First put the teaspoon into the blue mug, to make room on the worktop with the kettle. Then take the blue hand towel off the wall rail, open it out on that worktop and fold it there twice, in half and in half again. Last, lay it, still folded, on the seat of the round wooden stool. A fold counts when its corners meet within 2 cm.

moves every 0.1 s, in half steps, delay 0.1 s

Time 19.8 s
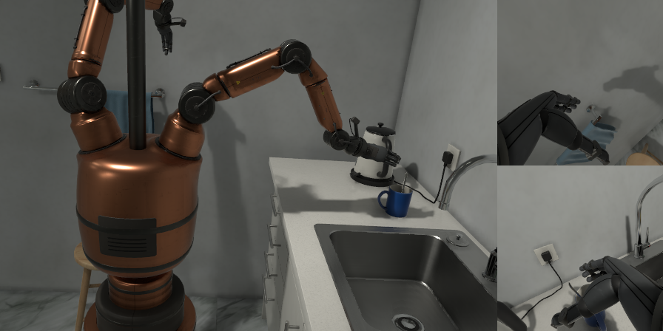C521 R628619608558543569577500436081t513490603i517587604m503585605r490584603e537540590 L422559717500600501504501400081t513510603i518411604m503411605r489410602e387511623

Rt500499500
R496496511501496498500t500511501i500491501m500491500r500493499 L496500501t500494501i500506501m500507500r500507500
R478482556495488496500t500517501i500484501m500487500r500488500 L475502504507504498500t500489501i500512501m500512500r500512500
R459470600489480494500i500486501m500487501r500489500 L458502506514508496500t500488501i500513501m500512500r500512500
R448462619486474491500t500504500i500497500m500498500r500492500 L447502507515510495500t500488500i500511500m500511500r500511500
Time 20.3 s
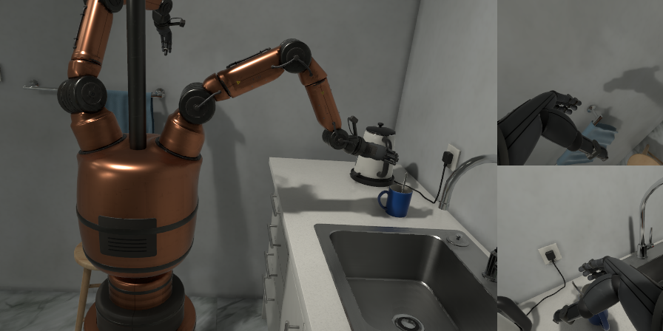C521 R626618614556543571579498439068t513499605i518580605m503581605r490582602e536539591 L420559718501600503502503400075t513505604i518418606m503417605r490417602e385510622

R448462619487474489500t500517499i500490500m500493500r500493500 L447504507515510495500t500490500i500504500m500502500r500505500
R446466617489474490500t500507500i500497500m500498500 L451504508517508495500t500496500i500503500m500504500r500504500
R444470612488474492500t501517498i500491499m500494499 L453502507517508495500t500490500i500505500m500504500
R438470612487474489500t500493500i500503500m500499500 L451502506514510496500t501478497i500513499m500509499
R432468610487474489500m500499500 L447504507514508496500t500495500i500502500m500502500
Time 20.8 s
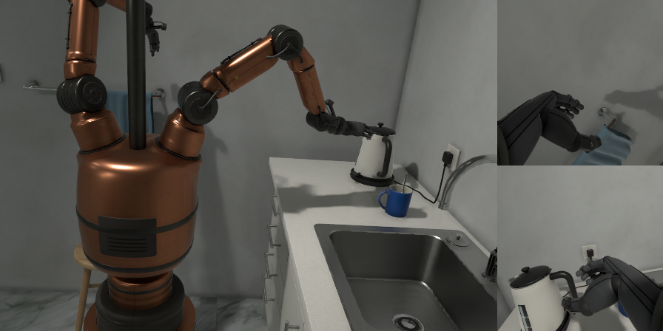C521 R608608649540548578591483463039t513518604i518567605m503572605r490572602e528530602 L405560720506598519493519402046t513488605i518430606m503428605r490427602e372507616

R427470606489474490500 L449504507515508495500t500509500i500495500m500498500
R423472604489474488500 L451504508515510495500
R418472601490474486500 L451506508515510495500
R415472597490474486500 L451506508517510495500i500499500
R410472594490474486500 L451504508515508495500
